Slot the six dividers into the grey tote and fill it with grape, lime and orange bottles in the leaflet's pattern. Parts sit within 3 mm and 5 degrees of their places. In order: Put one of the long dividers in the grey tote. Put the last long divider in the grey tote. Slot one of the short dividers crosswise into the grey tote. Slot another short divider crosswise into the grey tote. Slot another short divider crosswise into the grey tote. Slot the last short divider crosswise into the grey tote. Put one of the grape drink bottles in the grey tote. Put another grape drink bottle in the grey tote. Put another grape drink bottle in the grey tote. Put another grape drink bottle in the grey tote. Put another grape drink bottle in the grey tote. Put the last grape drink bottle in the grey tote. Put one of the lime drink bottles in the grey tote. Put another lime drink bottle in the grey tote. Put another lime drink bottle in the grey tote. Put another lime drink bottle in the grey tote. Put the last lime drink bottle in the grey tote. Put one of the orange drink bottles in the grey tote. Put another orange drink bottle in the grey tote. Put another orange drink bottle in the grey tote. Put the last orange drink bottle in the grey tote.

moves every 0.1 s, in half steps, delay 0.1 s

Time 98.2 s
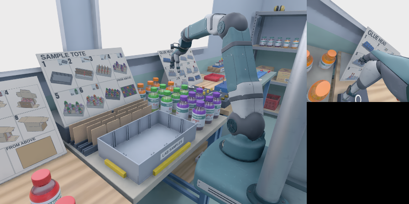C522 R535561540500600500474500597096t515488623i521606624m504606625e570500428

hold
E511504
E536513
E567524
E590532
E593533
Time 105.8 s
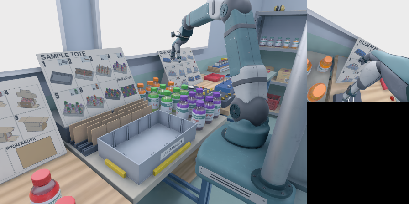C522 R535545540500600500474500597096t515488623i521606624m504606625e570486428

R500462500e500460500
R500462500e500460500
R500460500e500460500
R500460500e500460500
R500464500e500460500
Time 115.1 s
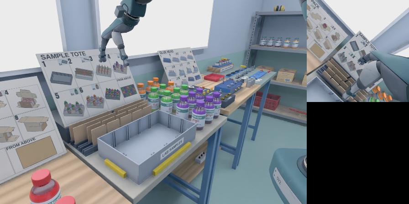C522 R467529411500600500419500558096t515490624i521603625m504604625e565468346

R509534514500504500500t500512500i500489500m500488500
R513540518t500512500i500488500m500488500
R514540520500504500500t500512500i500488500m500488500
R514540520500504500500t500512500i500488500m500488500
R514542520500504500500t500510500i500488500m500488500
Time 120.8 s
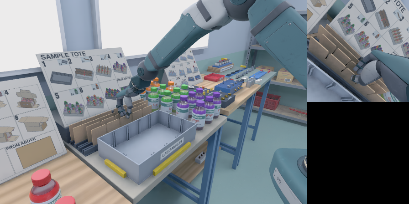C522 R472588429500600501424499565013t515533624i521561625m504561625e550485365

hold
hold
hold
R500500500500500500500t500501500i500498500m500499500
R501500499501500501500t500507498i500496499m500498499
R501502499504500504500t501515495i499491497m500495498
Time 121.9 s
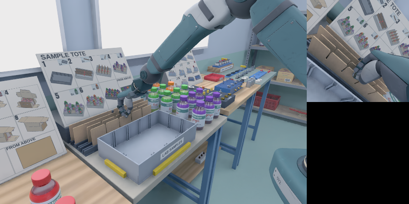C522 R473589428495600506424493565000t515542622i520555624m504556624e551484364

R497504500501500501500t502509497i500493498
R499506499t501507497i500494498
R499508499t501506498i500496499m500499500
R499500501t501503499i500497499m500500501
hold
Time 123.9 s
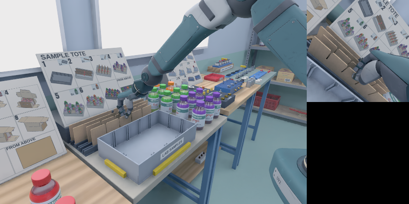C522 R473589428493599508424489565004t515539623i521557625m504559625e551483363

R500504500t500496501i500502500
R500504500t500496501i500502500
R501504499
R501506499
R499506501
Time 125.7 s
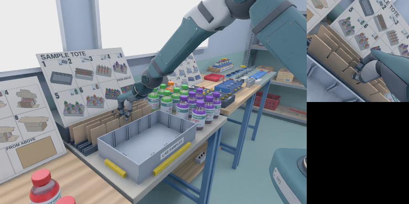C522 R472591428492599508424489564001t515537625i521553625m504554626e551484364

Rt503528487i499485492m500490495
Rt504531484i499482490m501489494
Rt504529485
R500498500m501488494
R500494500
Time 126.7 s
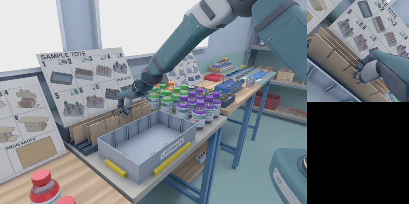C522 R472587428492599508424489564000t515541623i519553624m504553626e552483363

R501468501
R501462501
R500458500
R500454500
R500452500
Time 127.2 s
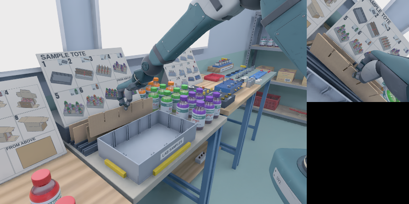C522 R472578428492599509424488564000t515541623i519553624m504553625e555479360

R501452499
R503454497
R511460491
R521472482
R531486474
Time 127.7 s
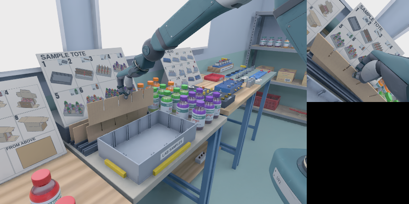C522 R473566427492599509424488564000t515541623i519553624m504553625e560474356

R535496470
R537500469t503528486m501488493
R535500470
R535500470499500499500
R537502469
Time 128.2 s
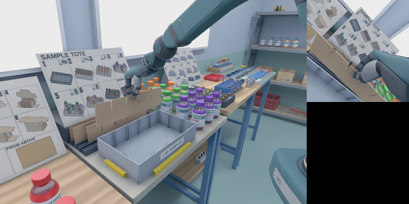C522 R483564420492599509425488565000t515541623i519553624m506553625e567468350

R535502467
R532502470
R528502474
R520502483
R511502491m498487492
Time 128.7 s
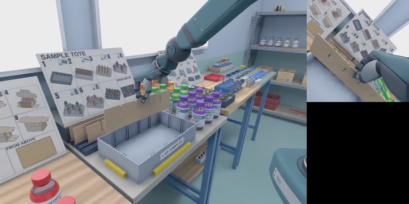C522 R492565412492599509425489565000t515541623i519553624m507553625e574464344

R506500497
hold
R500500500
hold
R500502500
R500502500
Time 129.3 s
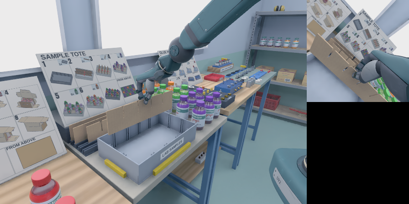C522 R493565410493599508425489565000t515541623i519553624m507552625e575464343

R500506500501498501500
R499510499503498500500
R500512497503496500500
R499512499
R499512499503498500500
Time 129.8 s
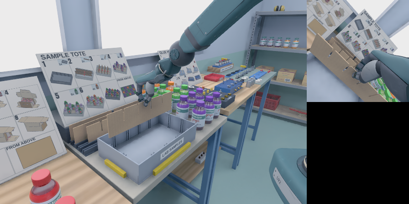C522 R493567410492599510423488563000t515541623i519553624m507552625e574464344

R499512496504496501500
R499512496504496501500
R500512497503498500500
R499510499503498500500t504528486m498486492
R499508499
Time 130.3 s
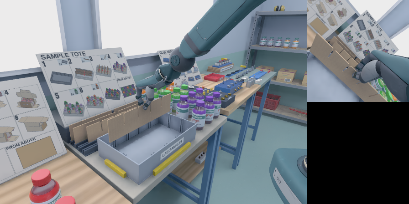C522 R493571410492599513422485561000t515541623i519553624m507552625e573465344

hold
hold
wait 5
R500498500501498499500
R501498499503496497500
R501498499501496496500
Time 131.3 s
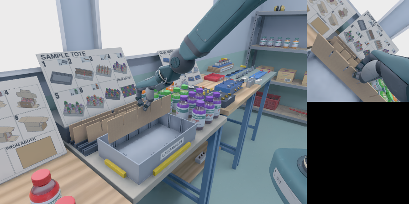C522 R493571410492599514421485560000t515541623i519553624m506552625e572465345

R500500497501496496500
R499504499
R500508500501498499500
R500510500
R500510500
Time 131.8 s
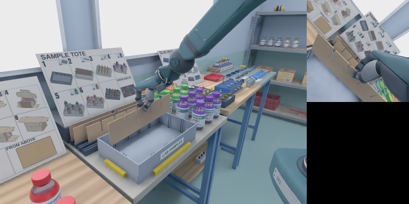C522 R493572409494599515419486557000t515541623i519553624m506552625e572465345

R500510500
R500512500
R500512500
R500510500
R500510500
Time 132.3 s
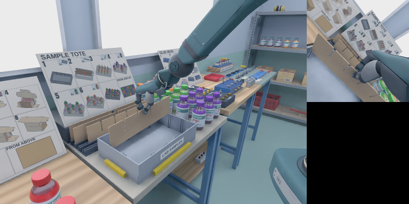C522 R493575409494599515419486557000t515541623i519553624m506552625e570466346

R500510500
R500512500
R500512500
R500512500
R500510500
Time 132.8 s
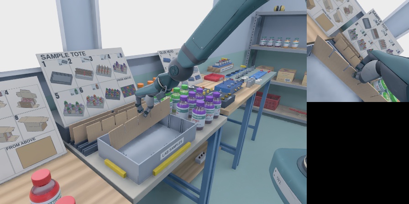C522 R493578409494599515419486557000t515541623i519553624m506552625e569467348

R500508500
hold
hold
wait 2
R497500497
R497500494
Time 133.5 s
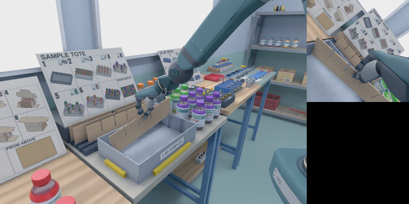C522 R493579410494599515419486557000t515541623i519553624m506552625e568467348

hold
R497502497
R497504500499500501500
R499504499
R499504499
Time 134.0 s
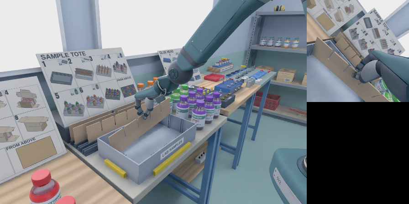C522 R493580409494599515419486557000t515541623i519553624m506552625e567468348

R500504500
R500504500
R500504500
hold
hold
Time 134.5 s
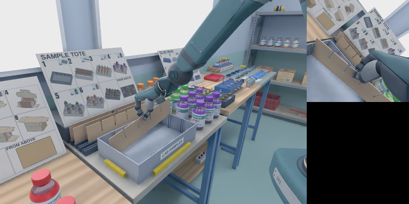C522 R493581409494599515419486557000t515541623i519553624m506552625e567468349

hold
R499488499499500501500
R499476499t503527487i500481491
R499468499
R500468500499500499500
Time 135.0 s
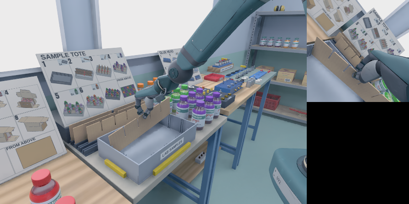C522 R493578409493599515419486557000t515541624i520553625m506552625e568467348

R500468500i498484492
R499468501
R499470499t502528486i496487494
R497472497i494493497
R496476496t501529486i495491496
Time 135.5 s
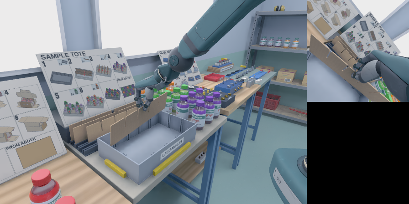C522 R493570409494599514419487557000t517540624i525551624m506552625e572465344

R494480494i498483492
R491486492500498500500i498481491m499488493
R491494489500498500500i499480490
R493502490500498500500i498481491m500490495
R493508493500498500500i497484492m501493496
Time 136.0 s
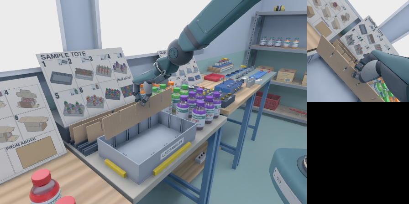C522 R491565407494599514418487556000t516541624i523553625m503551624e574464342

R496510496
R499510499i497486493m501490494
R501510501i498484492m502491495
R503510503
R504512504500502500500i496488494m500488493
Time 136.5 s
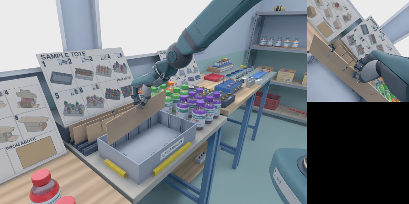C522 R490568406494599514418487555000t516541624i524552625m504553625e573464343

R506512506i495489495m500486492
R506512506500502500500m501488494
R506512506i497484492m503493497
R506512506500502500500i498481491
R506510506t503526487i500478489m502490495
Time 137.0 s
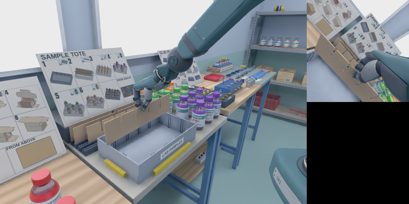C522 R492571408494599514419487557000t515542623i519554625m503552625e572465344

R506510506500502500500
R506510508i497484493m501488494
R506510508
R506510506500502500500i499482491
R504508504i502478488m502489494
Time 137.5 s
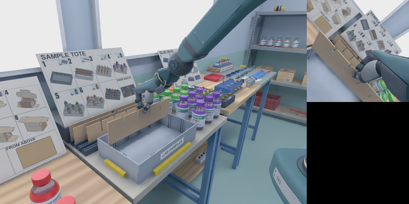C522 R493574409494599514419487558000t515541623i517554625m503553626e571466346

hold
Rt501527487i498482492
Ri498484492m500488493
Ri497485493
R500494500501498499500t499528486i495488494m501490494
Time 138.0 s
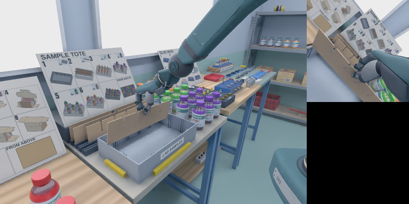C522 R493575410494599514420487559000t518541624i525553625m504552625e570466346

R500490500i495487494m503494497
R501488499503496497500i497483491m503493496
R501490499503496497500t499526487i498480491m502491495
R500492500501496496500i496483492m501489494
R500494500503494494500i494489495m501486492
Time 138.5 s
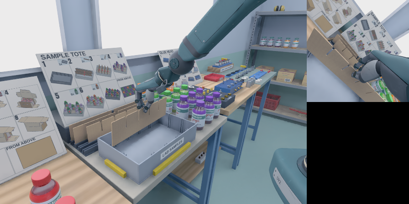C522 R494573410495599515418487556000t517541624i526552625m504554626e571465345

R501496499503494494500i498482491
R501496499501496496500i501478489
Ri499481490m497484490
R500498500501498499500i498482491m497483490
Ri498483492m498485491
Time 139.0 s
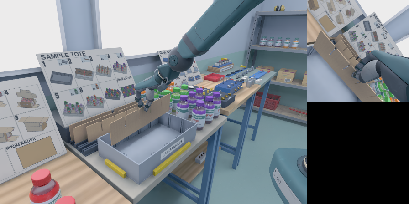C522 R494572410498599517416489553000t516541624i522553625m507552625e572465345

R500500500i497484492m500490494
Rm501492496
R499502501497502500500
R499502501496502499500i495487494
R497502503496502499500t499528486i495489495m502490494
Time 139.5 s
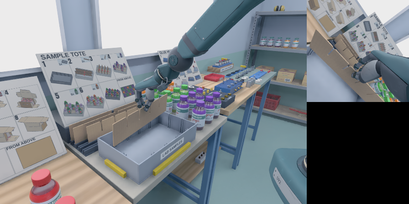C522 R494572410499599517416490553000t517540624i525552624m503552625e572465345

R497504503497502500500i496486494
R500504503497502500500t500527487i498482491m501489494
R500504503496502499500
R500506500
R500506500i500481490m503491495
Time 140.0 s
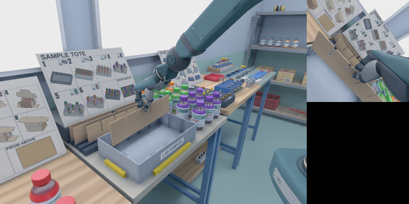C522 R493573410500599513417493555000t515541624i520553625m501552625e571466346

R500506500
R500506500
Rm502489494
hold
hold
